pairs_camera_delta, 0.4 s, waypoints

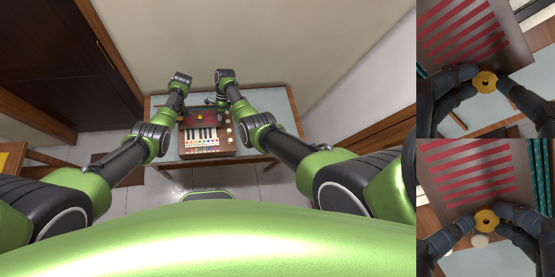R 63 -125 995, -1 36 93, 11 -93 36, 17, tips 0 -19 144, 12 16 145, -12 16 145. L -150 -109 989, 0 36 93, -52 80 -30, 17, tips 0 19 145, 12 -16 146, -12 -15 146. Base. Camera 1044, 0 -36 -93

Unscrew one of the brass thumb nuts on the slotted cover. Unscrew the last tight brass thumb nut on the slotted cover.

R: position x=+0 y=-1 z=-2 rotation rx=-0.1 ry=-22.0 rz=-57.4 grip=-15 thumb thumb_x=+0 thumb_y=+10 thumb_z=-3 index index_x=+0 index_y=-5 index_z=-2 middle middle_x=+0 middle_y=-5 middle_z=-2 | L: position x=+0 y=-1 z=-2 rotation rx=-0.5 ry=-22.1 rz=-57.2 grip=-15 thumb thumb_x=+0 thumb_y=-12 thumb_z=-5 index index_x=+0 index_y=+7 index_z=-2 middle middle_x=+0 middle_y=+6 middle_z=-2 | base forward=+0 left=+0 turn_left=+0.0
